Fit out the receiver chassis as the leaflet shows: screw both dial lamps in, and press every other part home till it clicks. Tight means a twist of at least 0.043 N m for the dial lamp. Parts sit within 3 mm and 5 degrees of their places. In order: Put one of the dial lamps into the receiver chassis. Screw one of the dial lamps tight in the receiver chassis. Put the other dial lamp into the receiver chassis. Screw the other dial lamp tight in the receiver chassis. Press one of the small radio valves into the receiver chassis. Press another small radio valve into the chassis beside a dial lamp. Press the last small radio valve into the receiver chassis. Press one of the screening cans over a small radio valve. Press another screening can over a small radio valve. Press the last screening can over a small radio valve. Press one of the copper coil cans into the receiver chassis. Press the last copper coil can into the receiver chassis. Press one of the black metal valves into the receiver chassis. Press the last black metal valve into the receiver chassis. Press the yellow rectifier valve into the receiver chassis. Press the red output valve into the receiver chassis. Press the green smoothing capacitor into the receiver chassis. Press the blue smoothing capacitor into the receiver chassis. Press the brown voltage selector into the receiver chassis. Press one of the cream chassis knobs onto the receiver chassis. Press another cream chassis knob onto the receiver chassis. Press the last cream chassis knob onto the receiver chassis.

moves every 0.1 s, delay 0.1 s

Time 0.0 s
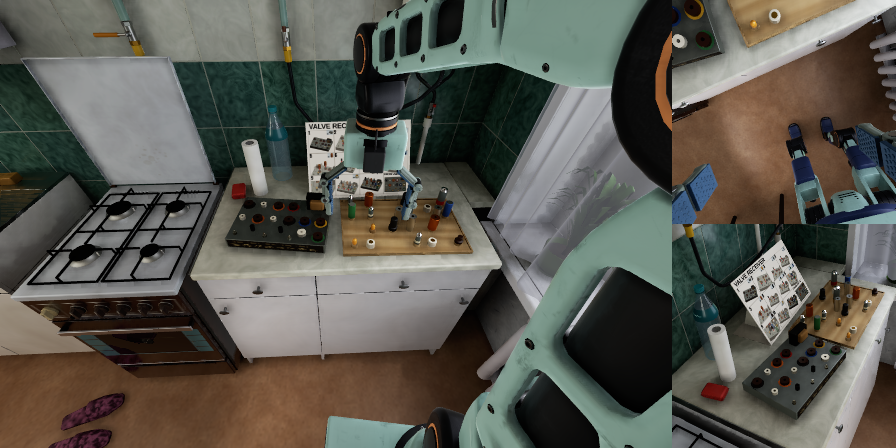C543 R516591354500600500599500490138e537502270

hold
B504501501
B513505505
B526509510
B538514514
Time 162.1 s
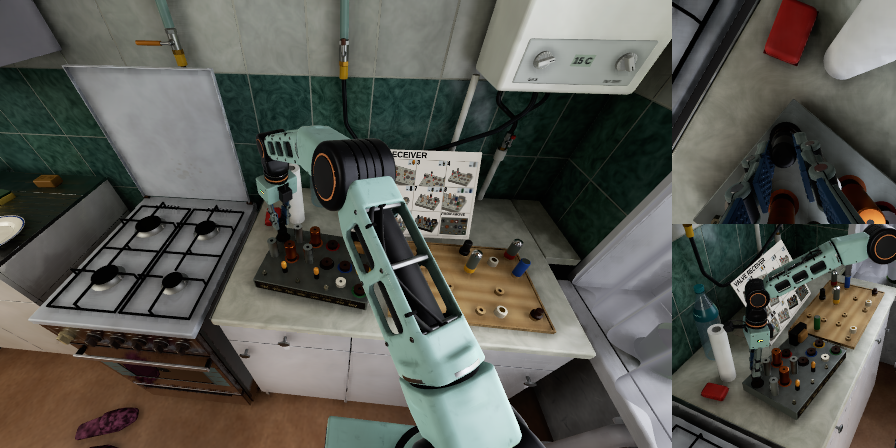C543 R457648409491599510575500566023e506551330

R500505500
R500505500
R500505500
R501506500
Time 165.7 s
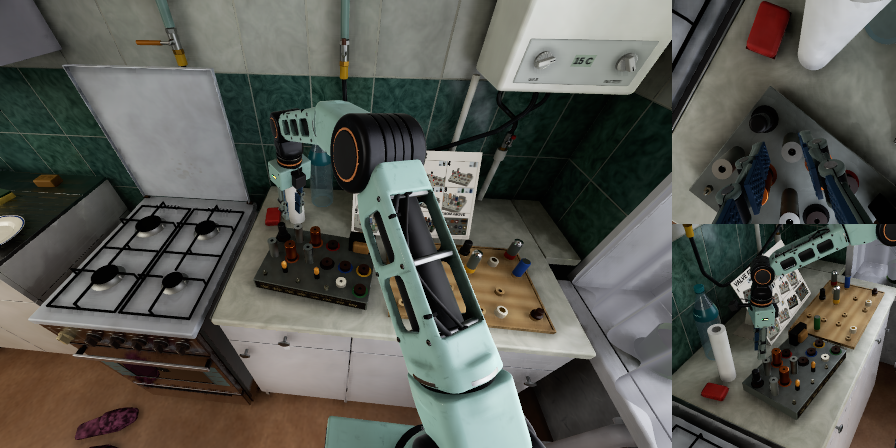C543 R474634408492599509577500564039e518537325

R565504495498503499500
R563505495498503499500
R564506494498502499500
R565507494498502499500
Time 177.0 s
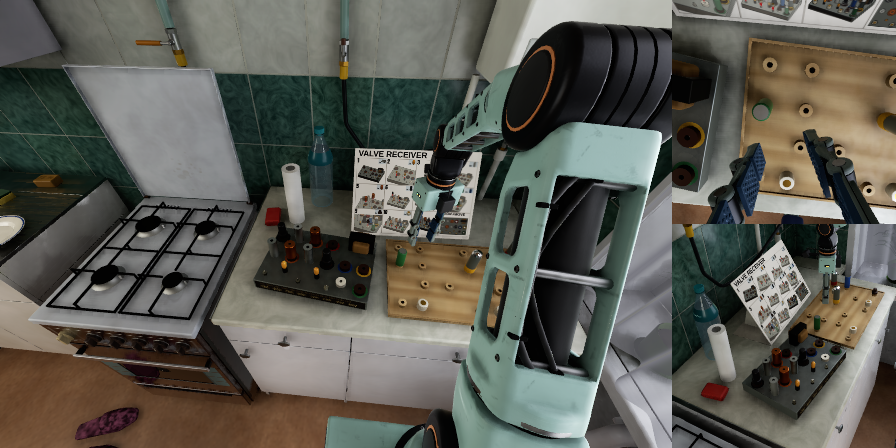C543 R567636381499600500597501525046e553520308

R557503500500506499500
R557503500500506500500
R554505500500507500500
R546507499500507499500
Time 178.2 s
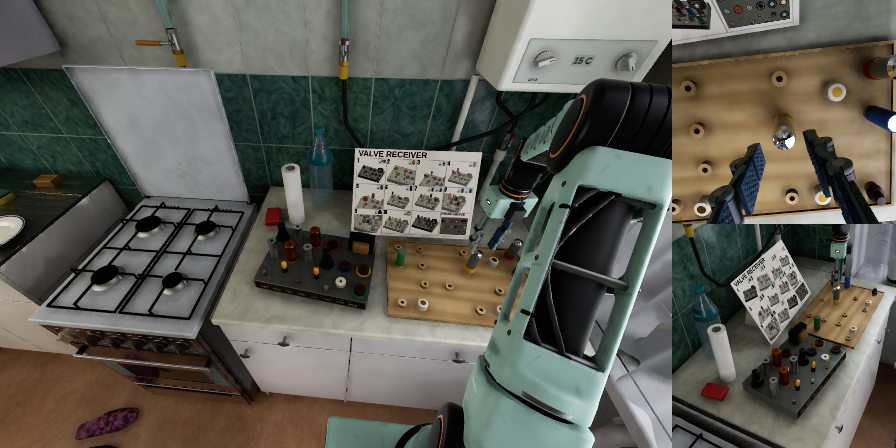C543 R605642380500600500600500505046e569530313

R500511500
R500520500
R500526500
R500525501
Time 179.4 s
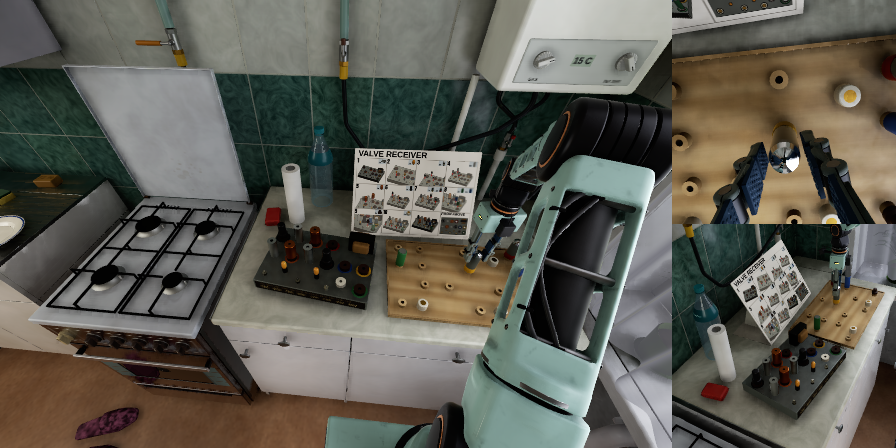C543 R605655381500600500600500505033e571535317

hold
hold
hold
hold
R500490500
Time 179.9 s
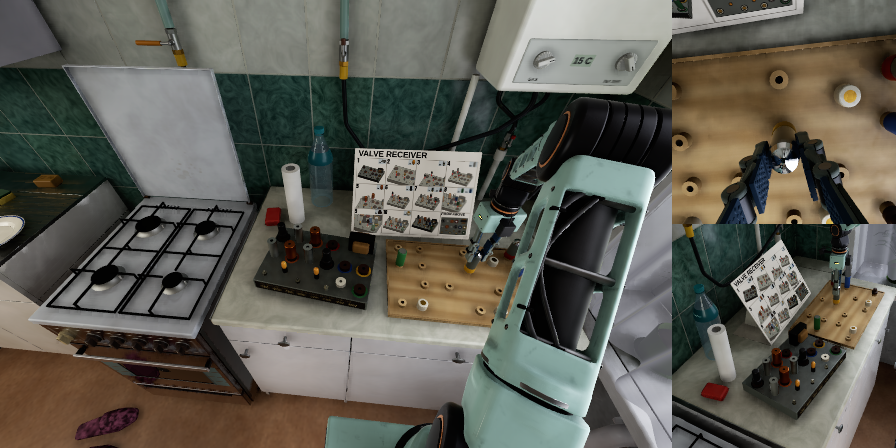C543 R605655381500600500600500505028e571535317

R499480500
R490472499
R479470498
R465472496
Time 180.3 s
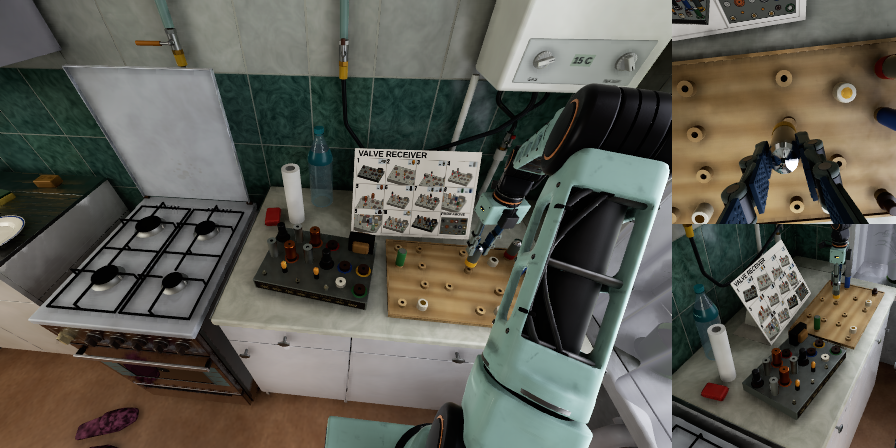C543 R602646380500600501600500505028e569531314

R453476496
R448483496
R446489497499501500500
R445494497
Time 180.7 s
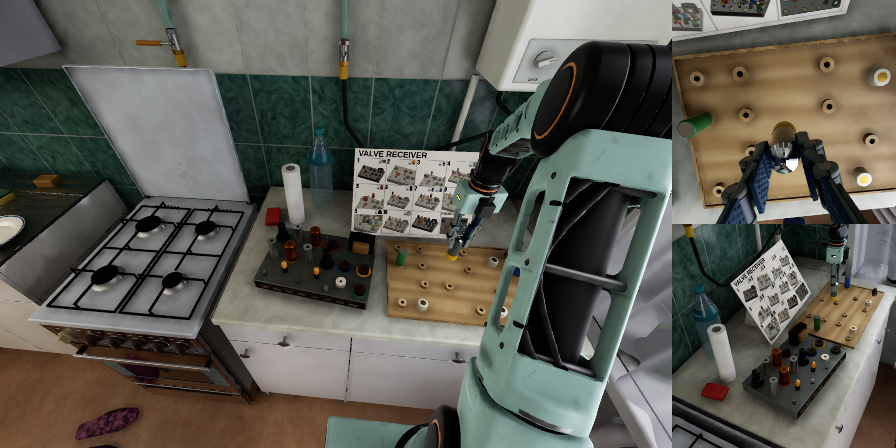C543 R579636379500600500600500504028e555520307

R445496496
R444498495500500501500
R444499496
R445500496
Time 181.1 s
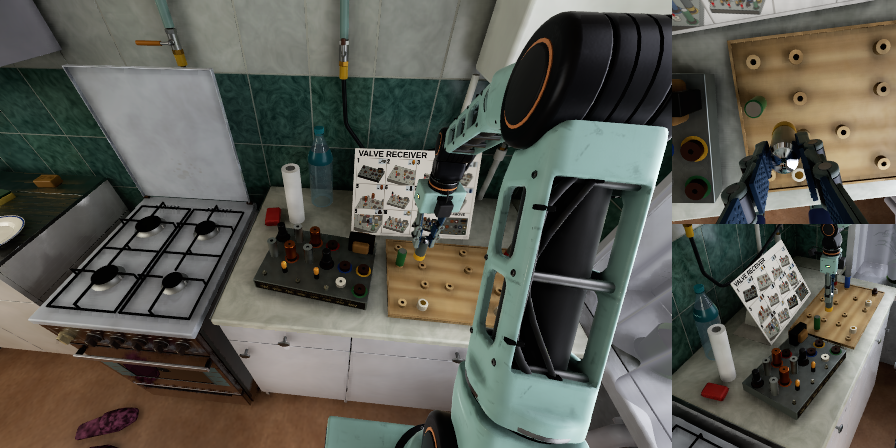C543 R558635377500600500600500504028e547517305

R446500497
R446501497
R447503497
R456507498
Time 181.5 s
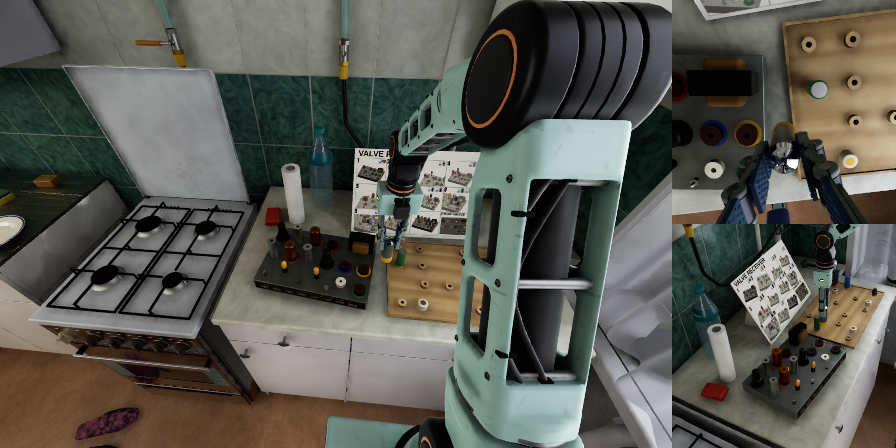C543 R534636375500600500600500504028e538515304

R466511498500501500500
R481513498
R492512499500500501500
R498507500
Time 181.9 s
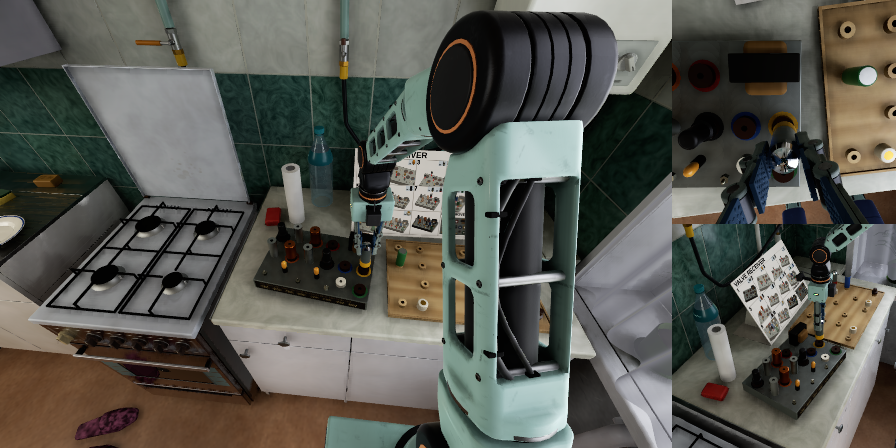C543 R521641375500600500600500503028e532517306

hold
hold
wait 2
R501502500
R500503500
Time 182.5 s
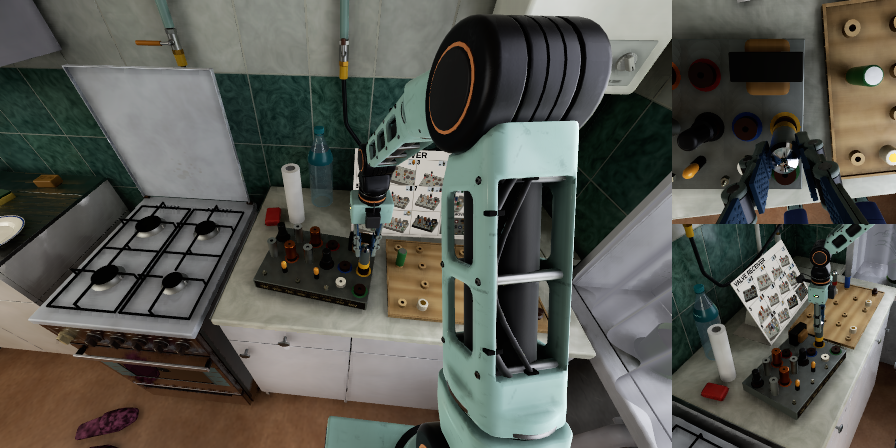C543 R521642375500600500600500503028e532517306

R500505500
R500505500
R500505499
R500505500
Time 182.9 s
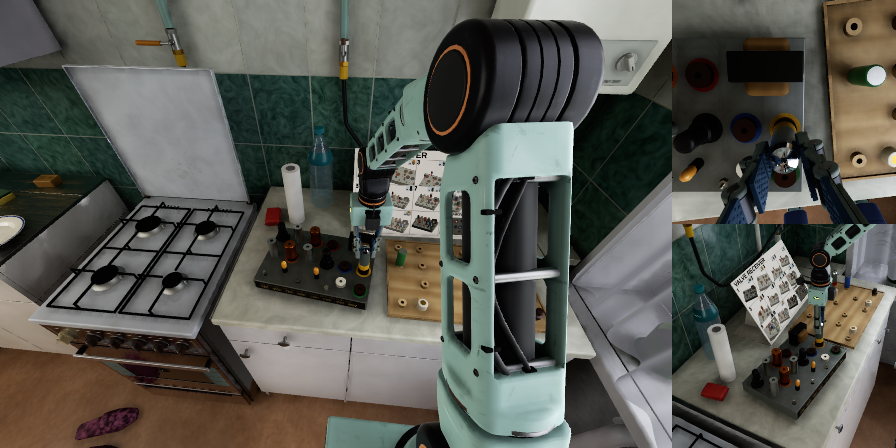C543 R521644375500600500600500503028e532518308

R500507500
R500508500
R500509500
R500510500
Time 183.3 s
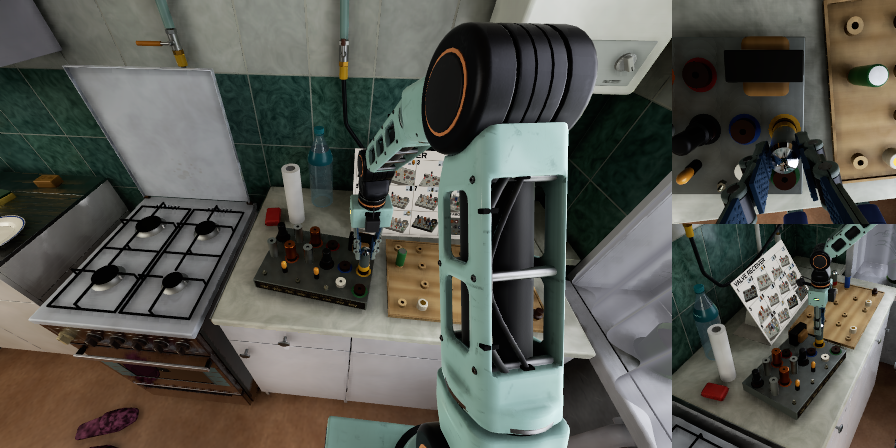C543 R521645375500600500600500503028e532518309

R500510500
R500511500
R499513499
R500501501
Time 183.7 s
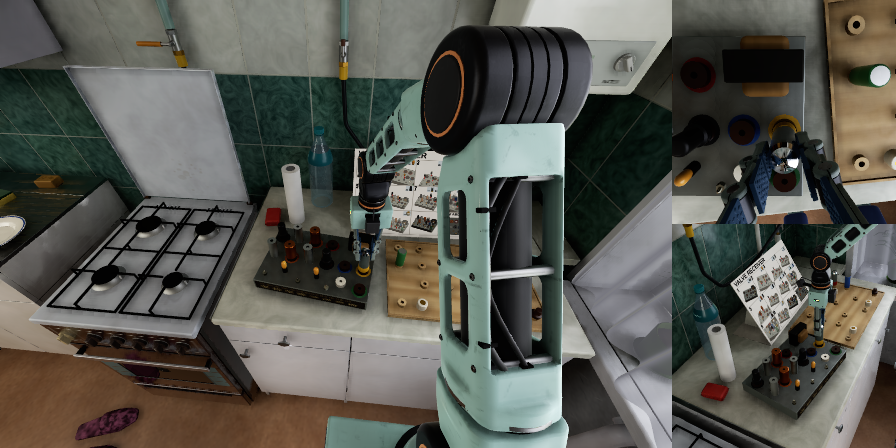C543 R521646375499600500600501503028e532519310

hold
hold
R500501500
hold
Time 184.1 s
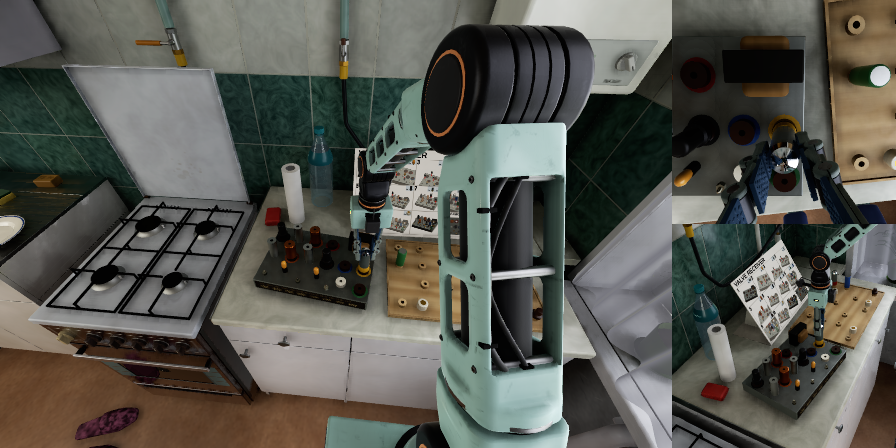C543 R521646375500600500600500503028e532519309

hold
R500501500500500500515
R500501500500500500511
hold
hold
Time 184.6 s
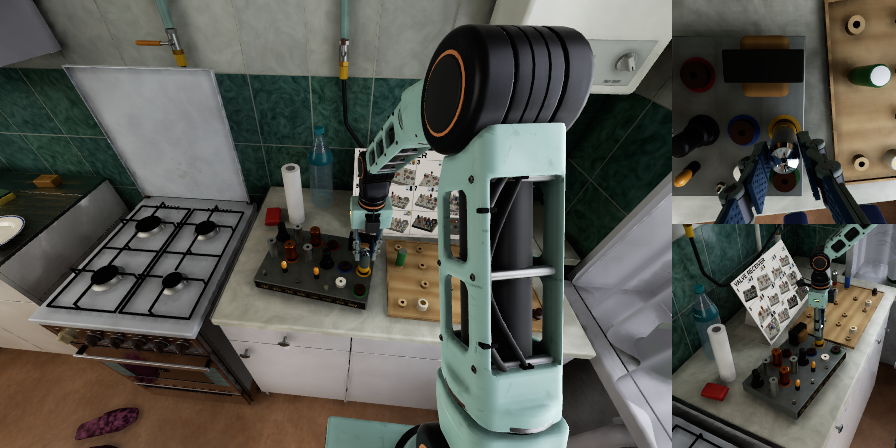C543 R521646375500600500600500503040e532519309

hold
hold
R500487499
R500474499
R502463500
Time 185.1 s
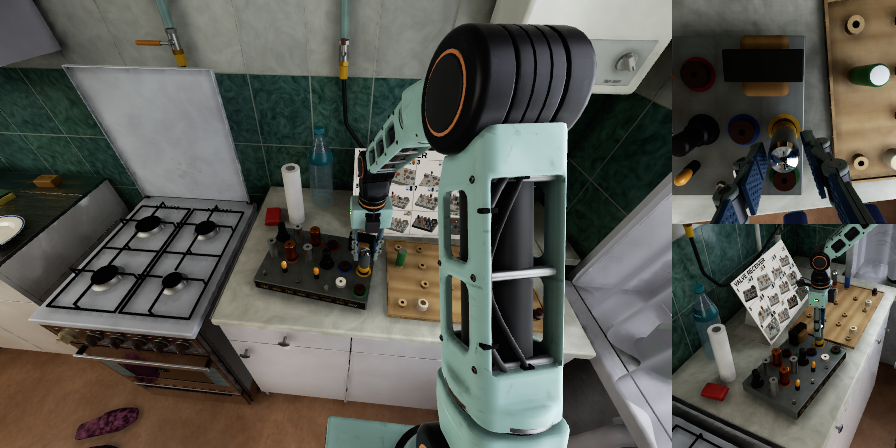C544 R521644374500600500600500503040e532518307

R508460502
R527467505500501500500
R546478508500501500506
R555492510501501500500
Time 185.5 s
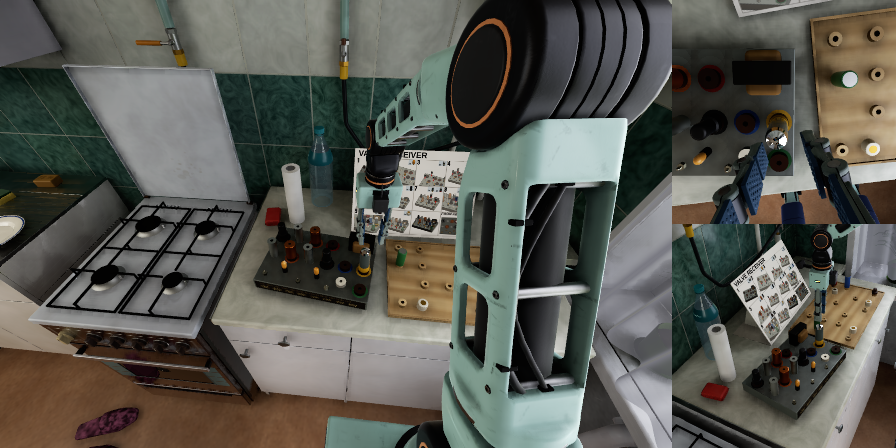C543 R529627376500600501600500503040e537513300

R558501510501502500500
R559506509502502499500
R559508509502502499500
R558509508502502500500
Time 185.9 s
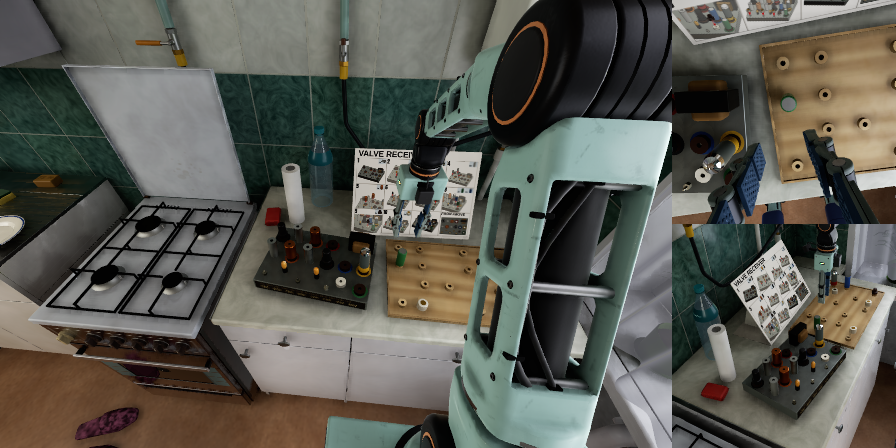C543 R552627380500600503600500500046e543514301

R557508508502502500500
R557508507502501499500
R557508508502501499500
R556507510502502499500
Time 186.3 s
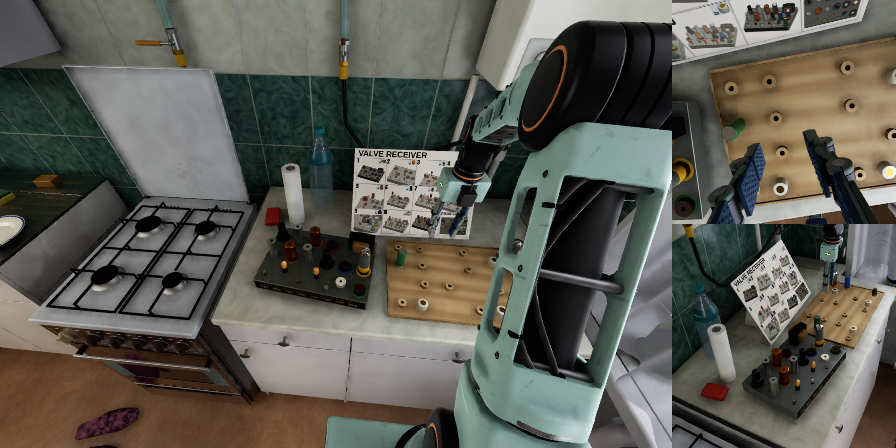C543 R577631383500600505600500498046e553519306

R557507510503502499500
R557507509503502499500
R557508508502502500500
R557508509502502500500
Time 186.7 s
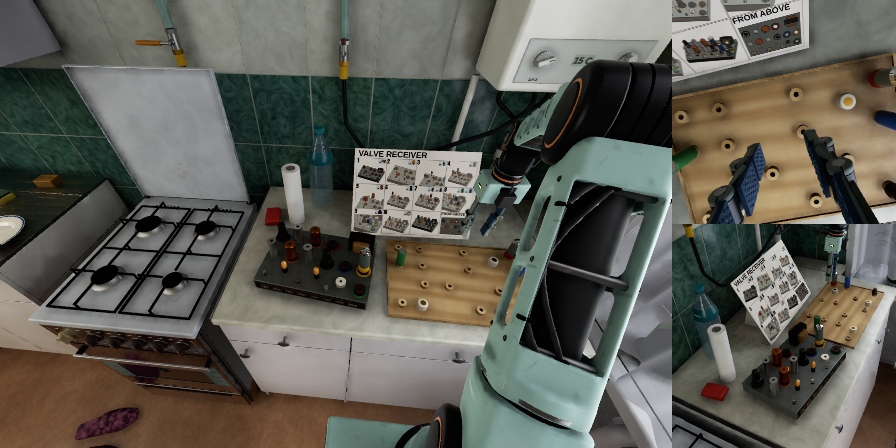C543 R602634387500600508600500495046e565526311

R558507510503502499500
R557507510503502499500
R552509509502502499500
R544513507502502499500
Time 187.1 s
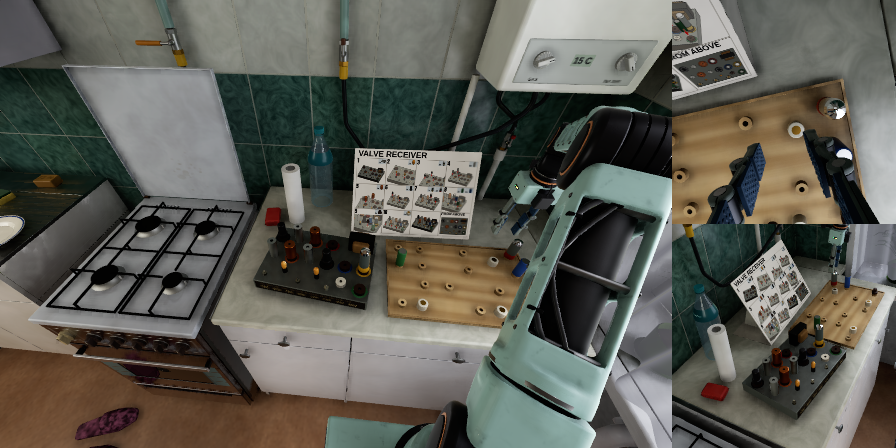C543 R627637391500599511600501493046e579539316

R533514505503502499500
R520513504
R509511502502501499500
R503507501
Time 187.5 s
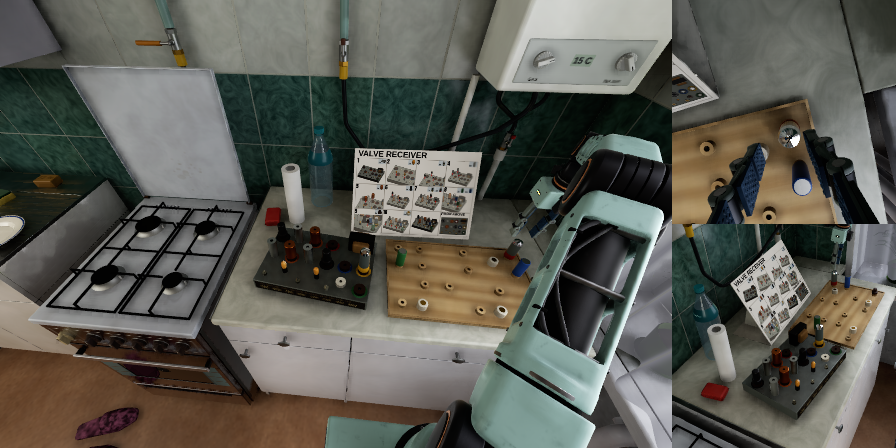C543 R642643393501599513600501490046e588552318

hold
hold
hold
R500511501
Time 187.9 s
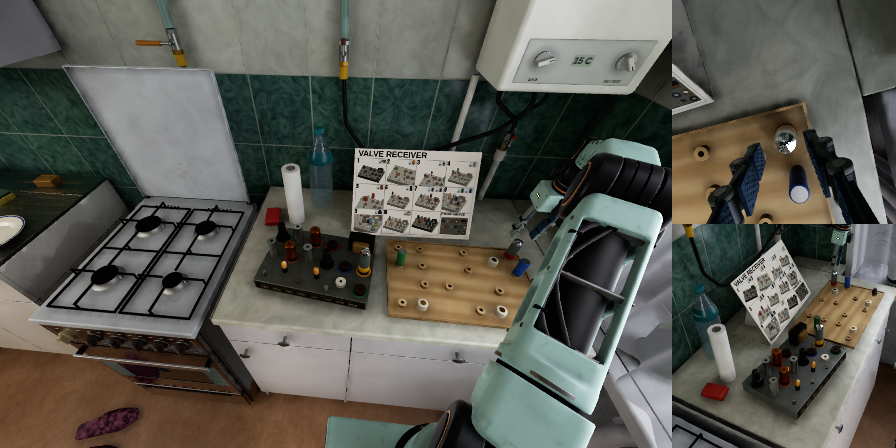C543 R643644393501599514599500490046e588552318

R500522501
R500527501
R500525501
R500519500
